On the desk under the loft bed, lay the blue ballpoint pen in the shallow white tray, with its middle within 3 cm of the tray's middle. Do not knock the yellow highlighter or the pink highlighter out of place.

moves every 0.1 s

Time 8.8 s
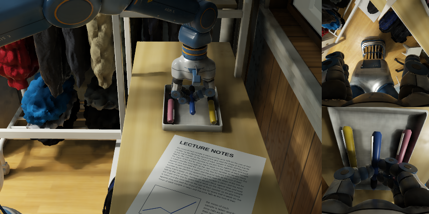C534 R521620453501600503400501505005t500486607i515513610m485513610e461541411 L437563487500600499569499428114t500572616i515429617m485429617e361496479

R499513499
R499509499
R500506500
hold
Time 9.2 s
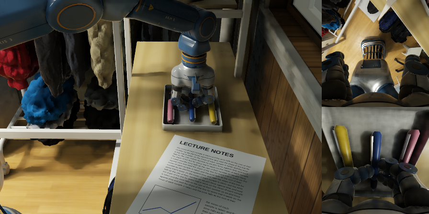C534 R521625453501600503400501505005t500486607i515513610m485513610e462543411 L437563487500600499569499428114t500572616i515429617m485429617e361496479

hold
hold
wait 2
Rt500501500i500498499m500498499
Rt500500501i500499500m500499500
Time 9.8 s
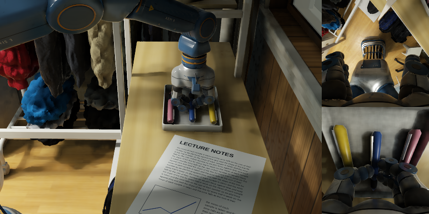C534 R521625453501600503400501505005t500486607i515513610m485513610e462543411 L437563487500600499569499428114t500572616i515429617m485429617e361496479

Rt500499500i500501500m500501500
Rt500498500i500502500m500502500
Rt500497499i500503499m500503499
Ri500503500m500503500
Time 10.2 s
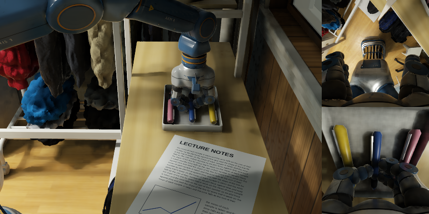C534 R521625453501600503400501505008t500484607i515515610m485515610e462543411 L437563487500600499569499428114t500572616i515429617m485429617e361496479

Ri500503500m500503500
Rt500498500
Rt500498501
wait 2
R500494500t500494501i500505500m500505500
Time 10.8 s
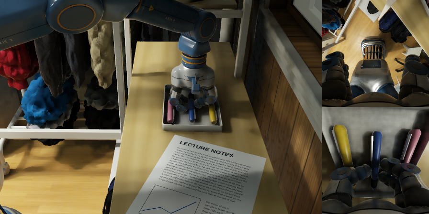C534 R521625453501600503400501505014t500481608i515517610m485517610e462543411 L437563487500600499569499428114t500572616i515429617m485429617e361496479

R499487499t500489501i500511500m500511500
R498477496t500484500i500513499m500513499
R496470493t500486500i500514500m500514500
R491465486499500500500
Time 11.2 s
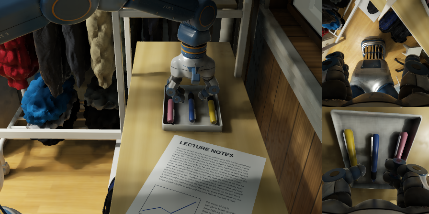C534 R520616452501600504400501505037t500469608i515528609m485528609e460537409 L437563487500600499569499428114t500572616i515429617m485429617e361496479

R486463480
R483468475
R482477473
R484485476
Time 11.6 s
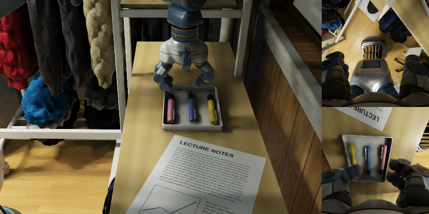C534 R513603441501600503400501505048t500464608i515534610m485534610e454522399 L437563487500600499569499428114t500572616i515429617m485429617e361496479

R487490482
R493495491
R498499497
hold
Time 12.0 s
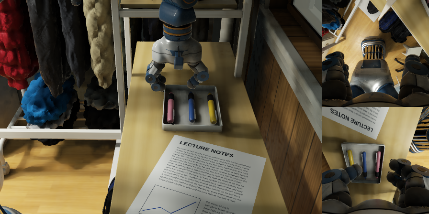C534 R509600437501600503400501505048t500464608i515534610m485534610e451517395 L437563487500600499569499428114t500572616i515429617m485429617e361496479

hold
hold
hold
hold
